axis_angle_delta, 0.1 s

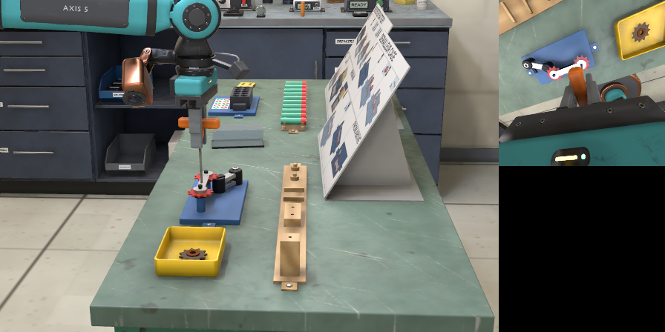R 607 127 151, 0 0 -100, -15 -99 0, 16. Camera 786 -1182 556, -6 94 -33, 100 6 -1

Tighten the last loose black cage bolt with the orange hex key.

position: -0.1 0.0 0.7; gripper: 0.0
